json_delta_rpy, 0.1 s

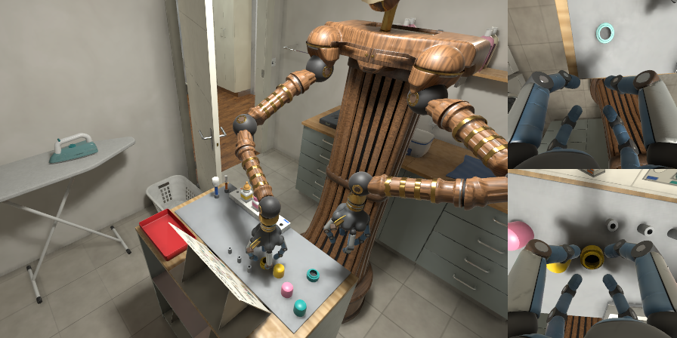R 659 28 65, 0 0 -100, -59 -81 0, 65, tips 0 -42 178, 42 0 179, 0 42 179, -42 0 179. L 447 244 193, 0 0 -100, 66 -75 0, 65, tips 0 42 179, 42 0 179, 0 -42 179, -42 0 179. Base. Camera 1236 554 1058, -56 -60 -57, -74 67 2

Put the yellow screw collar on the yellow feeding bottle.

{"right": {"position": {"x": -1.6, "y": 0.0, "z": -4.4}}}
